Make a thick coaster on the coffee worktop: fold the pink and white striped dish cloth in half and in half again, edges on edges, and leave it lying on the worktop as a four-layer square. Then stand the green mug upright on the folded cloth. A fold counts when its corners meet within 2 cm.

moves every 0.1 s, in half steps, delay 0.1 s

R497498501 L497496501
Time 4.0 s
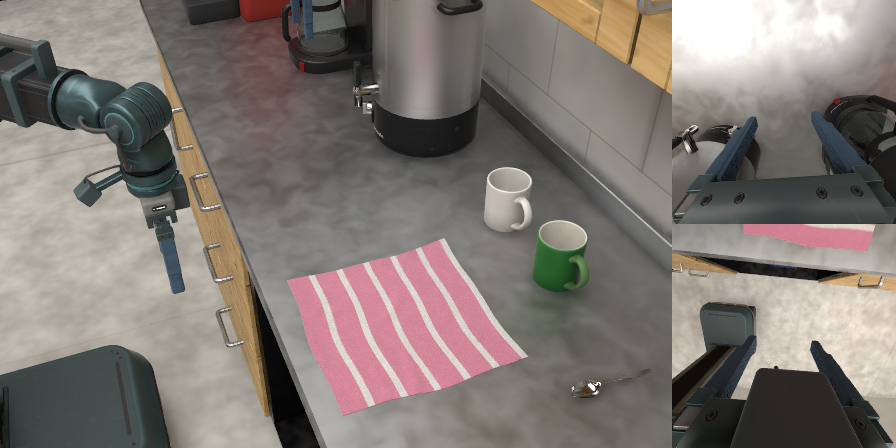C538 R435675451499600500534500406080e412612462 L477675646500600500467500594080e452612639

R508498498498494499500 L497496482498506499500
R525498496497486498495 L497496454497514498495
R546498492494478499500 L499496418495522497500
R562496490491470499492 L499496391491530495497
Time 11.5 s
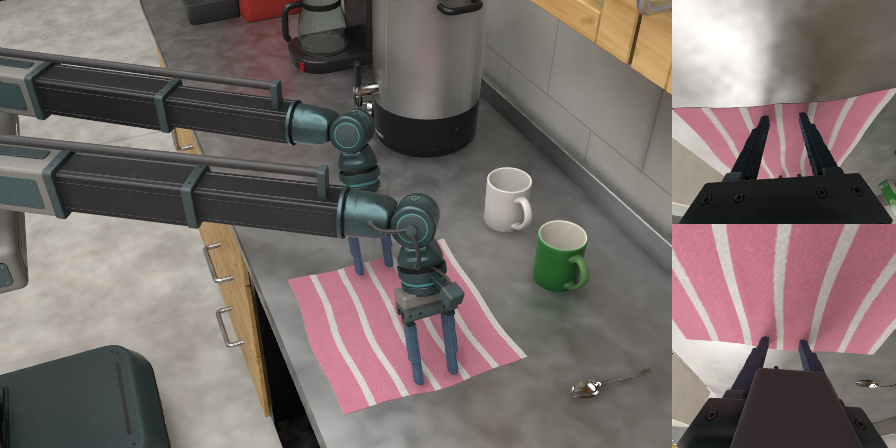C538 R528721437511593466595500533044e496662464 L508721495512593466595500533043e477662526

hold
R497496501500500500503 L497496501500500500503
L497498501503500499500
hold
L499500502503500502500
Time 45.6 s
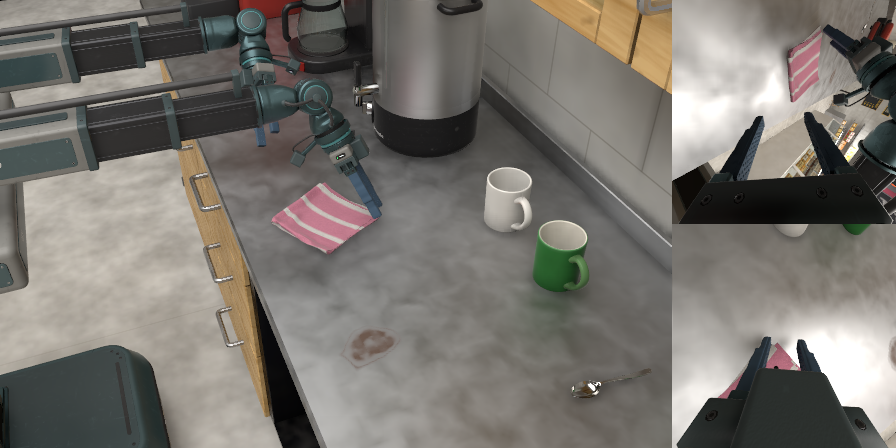C538 R511716533545586475489477403038e459662541 L459700574513559420548426453059e426662618

R493504508530528497500 L478488517
R494502503520518498500 L485490510498500499500
R496500502510508499500 L492494505
hold
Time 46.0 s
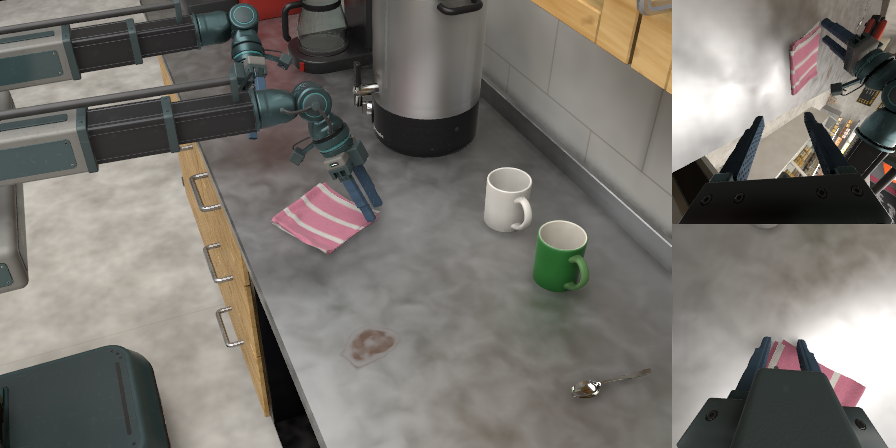C538 R510718535543589485468500405038e459662537 L455698578512556418547424455059e422662622

L498496499500500500500
R498496499500500500500 L498496499
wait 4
L500496500
hold
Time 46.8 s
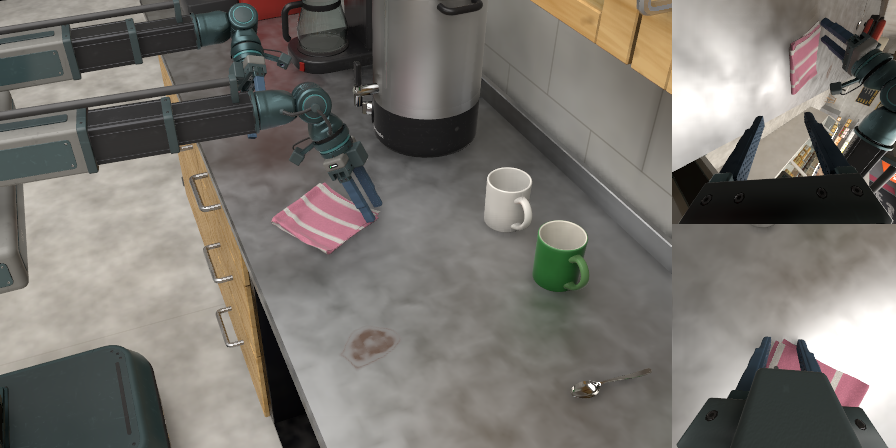C538 R510718535543589486468500405038e459662537 L455698578512556418547424455059e422662623

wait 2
R497498501
R498500499501500503500
R497502498501500505500
R497504498503500506500
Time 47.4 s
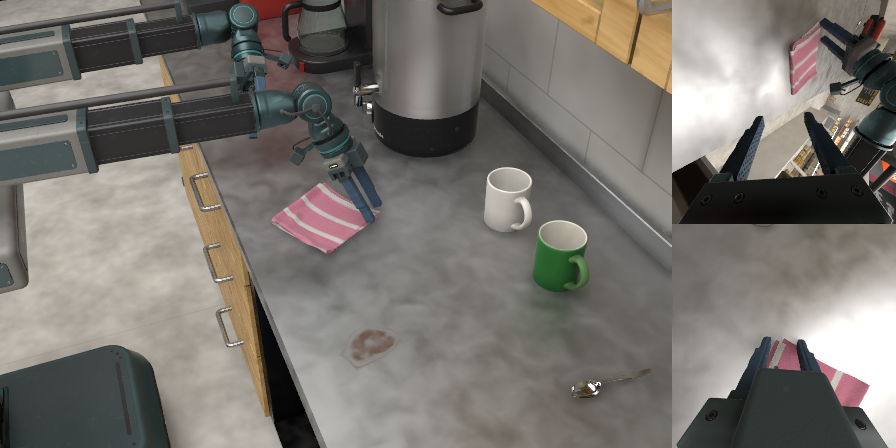C538 R510718535542589486468500405038e459662537 L455698578512556418547424455059e422662623

R497504501503500506500
R500504500503500506500
R498502499501500505500
R498500499
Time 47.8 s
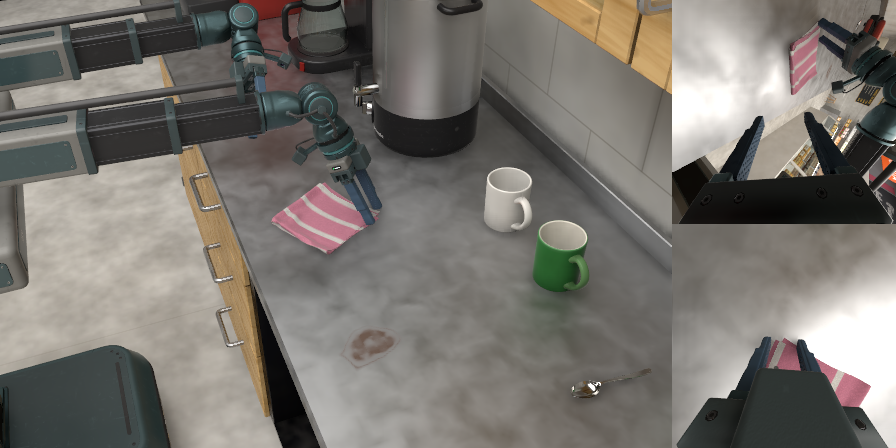C538 R510720535537592488468500405038e462662536 L455698578512556418547424455059e422662623

R498500499501500503500
R498500499502500504500
R498500499
R498498499500500500500
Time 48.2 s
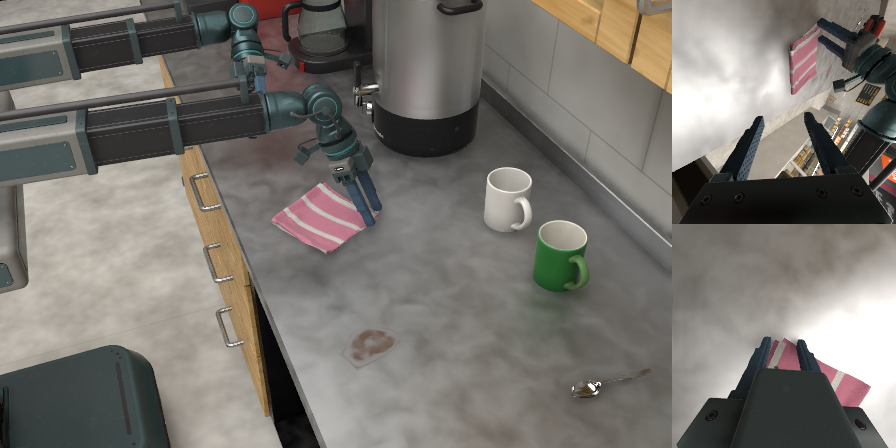C538 R510720535535593488468500405038e463662536 L455697578512556418547424455059e422662623

hold
hold
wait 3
R499498502502502501496
hold
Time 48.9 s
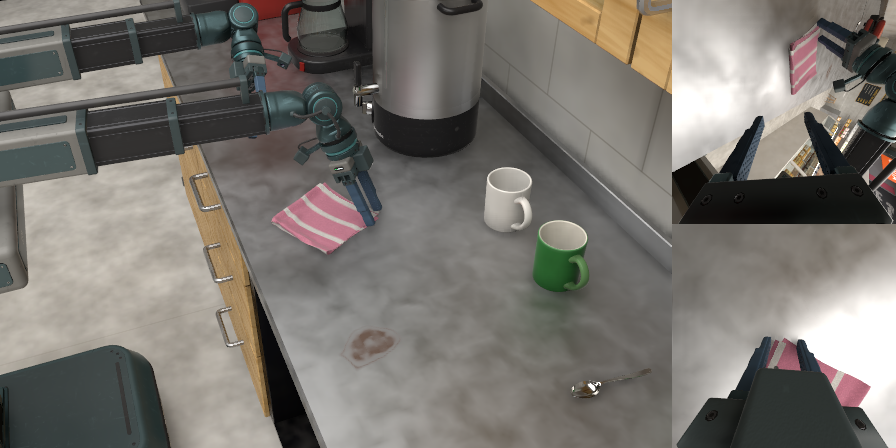C538 R510720535535593488468500405038e463662536 L455697578512556418547424455059e422662623

R500498504500500500500
R500498507500500500490
R502498508
R502498508503500499497
